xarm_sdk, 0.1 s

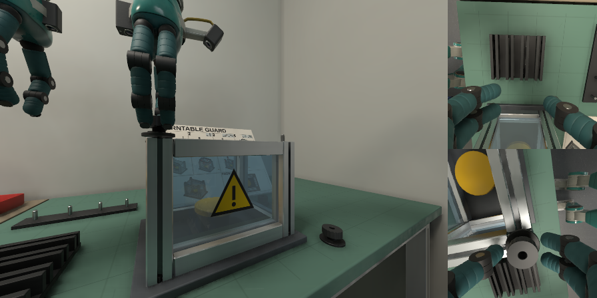R 395 -4 212, 1 0 -100, -100 -1 -1, 38, tips 0 -28 146, 12 27 147, -12 27 146. L 448 172 237, 0 0 -100, 99 13 0, 43, tips 0 31 145, 12 -30 146, -12 -30 146. Base. Head -17 0. Camera 187 -27 173, 96 -30 0, -30 -96 0
right.set_servo_cartesian([394.9, -4.1, 212.2, -179.6, 0.0, -89.6])
right.set_gripper_position(256)
right.move_thumb(0.0, -28.2, 145.7)
right.move_index(11.5, 27.0, 146.8)
right.move_middle(-11.5, 26.8, 146.5)
left.set_servo_cartesian([447.8, 172.0, 237.0, -179.8, 0.1, 97.7])
left.set_gripper_position(292)
left.move_thumb(0.0, 30.6, 145.3)
left.move_index(11.5, -29.9, 146.1)
left.move_middle(-11.5, -29.8, 146.3)
base.move(0.0, 0.0, 0.0)
head.move(-17.2, 0.0)

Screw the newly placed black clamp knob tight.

right.set_servo_cartesian([394.9, -4.1, 211.8, -179.7, -0.1, -63.6])
right.set_gripper_position(257)
right.move_thumb(0.0, -28.3, 145.6)
right.move_index(11.5, 27.1, 146.8)
right.move_middle(-11.5, 26.9, 146.4)
left.set_servo_cartesian([447.7, 171.9, 237.1, -179.8, 0.1, 97.7])
left.set_gripper_position(294)
left.move_thumb(0.0, 31.3, 145.1)
left.move_index(11.5, -29.2, 146.0)
left.move_middle(-11.5, -29.1, 146.2)
base.move(-0.1, 0.0, 0.0)
head.move(-17.0, 0.0)
